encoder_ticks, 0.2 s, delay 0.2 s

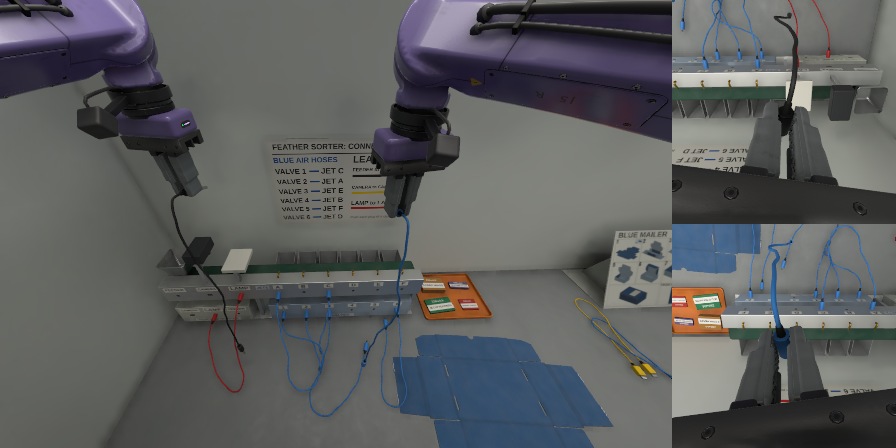R joints 160 17 47 83 10 -114 66, 449 -102 579, 4 1 -100, -22 97 0, 13. L joints 166 22 24 77 13 -118 47, 489 263 595, 4 0 -100, 16 99 0, 12. Torso joints 838. Base. Head 0 38. Camera 137 0 787, 79 0 -62, 0 -100 0
3873,2247,2582,2996,2164,756,2794,13,3934,2300,2323,2919,2199,706,2581,12,838,0,0,2048,2048,2481

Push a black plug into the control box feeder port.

3873,2247,2582,2996,2165,756,2795,0,3934,2300,2323,2919,2199,706,2581,0,839,0,0,2048,2047,2481
